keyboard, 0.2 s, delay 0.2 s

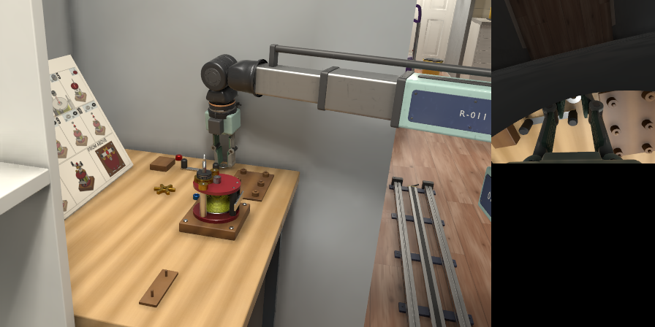R -32 442 1157, 7 99 15, 91 0 -42, 23. Base. Camera 466, 2 36 93, 100 -4 0

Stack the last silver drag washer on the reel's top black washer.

> r1 x1
